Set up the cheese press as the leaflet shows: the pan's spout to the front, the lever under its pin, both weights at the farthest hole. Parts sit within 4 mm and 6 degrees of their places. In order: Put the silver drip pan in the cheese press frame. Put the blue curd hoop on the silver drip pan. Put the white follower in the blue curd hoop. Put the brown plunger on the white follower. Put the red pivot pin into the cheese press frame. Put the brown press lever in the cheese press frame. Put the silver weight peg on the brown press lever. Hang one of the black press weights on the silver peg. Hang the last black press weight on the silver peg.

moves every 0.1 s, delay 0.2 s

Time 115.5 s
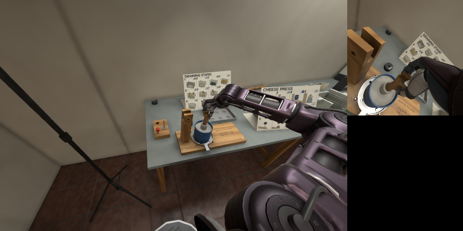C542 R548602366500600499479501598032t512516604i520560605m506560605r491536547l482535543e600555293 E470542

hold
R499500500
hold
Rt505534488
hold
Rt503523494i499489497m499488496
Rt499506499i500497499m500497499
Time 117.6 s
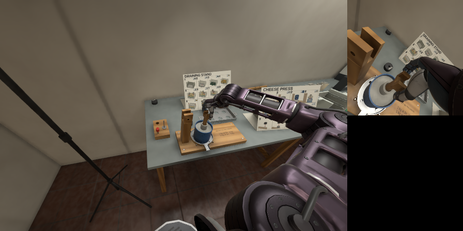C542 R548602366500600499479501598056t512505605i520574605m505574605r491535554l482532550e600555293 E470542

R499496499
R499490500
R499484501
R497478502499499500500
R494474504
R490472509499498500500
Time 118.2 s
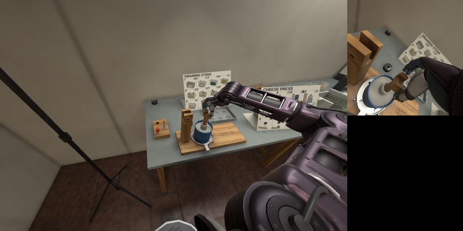C542 R548597367500600499479501598056t512505605i520574605m505574605r491534555l482532550e600555294 E470542

R486472515500497500500
R481475521500495500500
R477479525500495500500
R475484527500495500500
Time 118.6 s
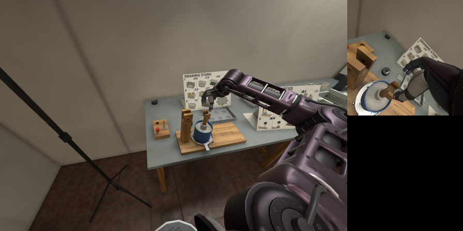C542 R545588370500600498476502597056t512505605i520574605m505574605r491534555l482532550e595553300 E470542

R477490525500496499500
R483495518
R490497511
hold
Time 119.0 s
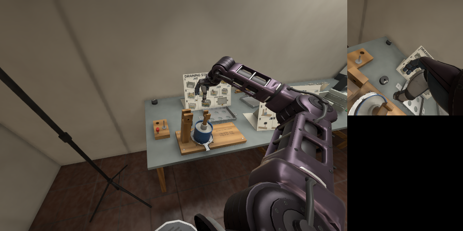C542 R536582380500600498470502595056t512505605i520574605m505574605r491534555l482532550e587551309 E470542

R498499500
hold
R499500499
hold
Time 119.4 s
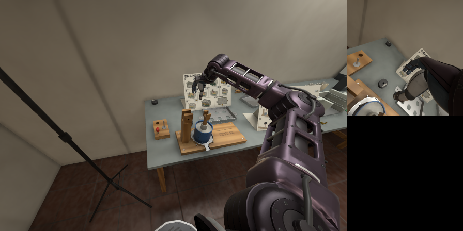C542 R534582382500600498470502595056t512505605i520574605m505574605r491534555l482532550e585551310 E470542

B500505501
B500517503
B499532506
B499546508
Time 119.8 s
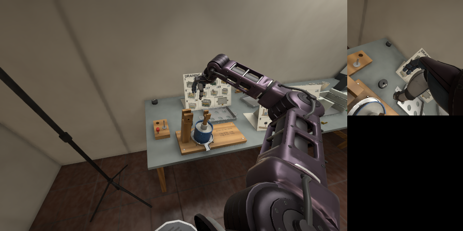C542 R534582382500600498470502595056t512505605i520574605m505574605r491534555l482532550e585551310 E470542

B498556510
B498562511
B498563511
B498560511
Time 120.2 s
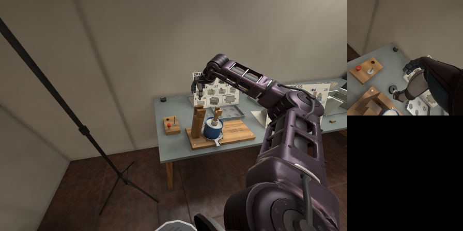C542 R534582382501600498470502595056t512505605i520574605m505574605r491534555l482532550e585551310 E470542

B499553510
B499542508
B499527505
B499512502
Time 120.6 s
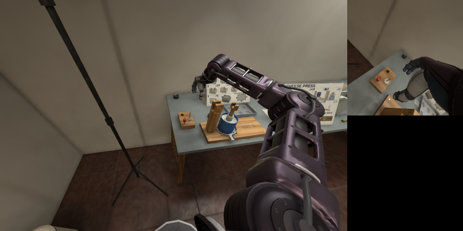C542 R535582383501600498470502595056t512505605i520574605m505574605r491534555l482532550e587551311 E470542

hold
hold
hold
hold
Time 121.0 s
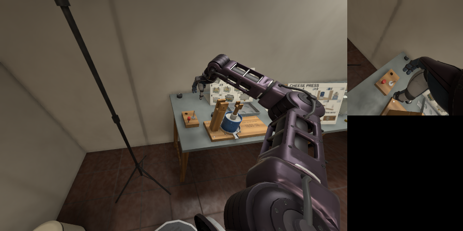C542 R535582383500600498470502595056t512505605i520574605m505574605r491534555l482532550e585551310 E470542

hold
hold
hold
hold
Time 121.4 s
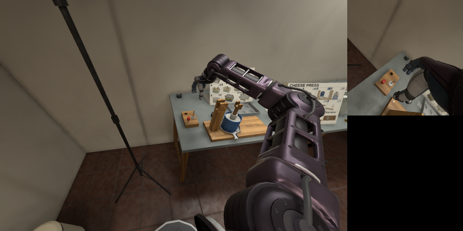C542 R535582382501600498470502595056t512505605i520574605m505574605r491534555l482532550e586551310 E470542

hold
hold
R499504501t500505500i500495500m500495500
R498510504
